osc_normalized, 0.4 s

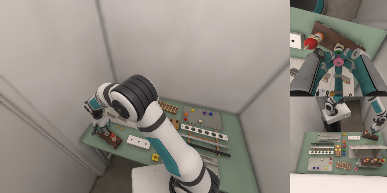R 466 396 141, 0 0 -100, 92 40 0, 20, tips 0 -18 146, 18 -6 146, 11 14 146, -10 14 146, -17 -6 146. Base. Camera 22 178 877, 69 -10 -72, -14 -99 0

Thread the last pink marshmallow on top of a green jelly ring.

[0.001, 0.003, -0.021, 0.000, 0.000, 0.000, 0.93, 0.000, 0.000, 0.000, 0.000, 0.000, 0.000, 0.000, 0.000, 0.000, 0.000, 0.000, 0.000, 0.000, 0.000, 0.000, 0.000, 0.000, 0.000]
